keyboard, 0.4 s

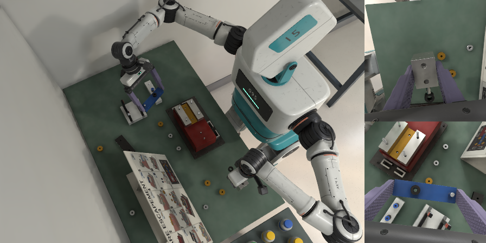R -143 1105 630, 32 92 -24, -59 0 -81, 119. L 206 1140 280, 0 100 0, -84 0 -55, 40. Base. Camera 2118, -1 91 42, 100 1 0

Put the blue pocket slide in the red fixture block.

R> d36 r2 s13 q16 x10 L> x40
